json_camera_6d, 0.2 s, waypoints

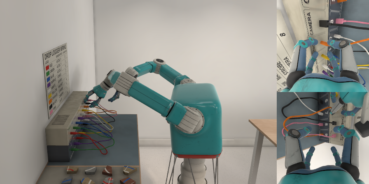R -194 27 1610, -70 68 -21, -67 -53 51, 76, tips 0 -45 123, 44 0 123, 0 44 123, -44 0 123. L -286 61 1498, -69 68 23, 52 26 81, 39, tips 0 25 123, 26 0 124, 0 -28 124, -26 0 124. Base. Camera 650, 2 -96 -29
{"right": {"position": [-0.194, 0.027, 1.610], "rotation": [-0.236, -0.502, -0.832, -0.673, -0.533, 0.512], "gripper": 0.076, "thumb": [0.000, -0.045, 0.123], "index": [0.044, 0.000, 0.123], "middle": [0.000, 0.044, 0.123], "ring": [-0.044, 0.000, 0.123]}, "left": {"position": [-0.286, 0.061, 1.498], "rotation": [-0.493, -0.681, 0.541, 0.524, 0.264, 0.810], "gripper": 0.039, "thumb": [0.000, 0.025, 0.123], "index": [0.026, 0.000, 0.124], "middle": [0.000, -0.028, 0.124], "ring": [-0.026, 0.000, 0.124]}, "base": [0.000, 0.000, 0.000]}

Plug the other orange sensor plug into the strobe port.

{"right": {"position": [-0.161, 0.024, 1.560], "rotation": [-0.100, -0.320, -0.942, -0.706, -0.644, 0.294], "gripper": 0.085, "thumb": [0.000, -0.050, 0.123], "index": [0.049, 0.000, 0.123], "middle": [0.000, 0.050, 0.123], "ring": [-0.049, 0.000, 0.123]}, "left": {"position": [-0.257, 0.072, 1.432], "rotation": [-0.403, -0.709, 0.579, 0.576, 0.295, 0.763], "gripper": 0.036, "thumb": [0.000, 0.025, 0.123], "index": [0.025, 0.000, 0.124], "middle": [0.000, -0.025, 0.123], "ring": [-0.025, 0.000, 0.124]}, "base": [-0.001, 0.000, 0.000]}
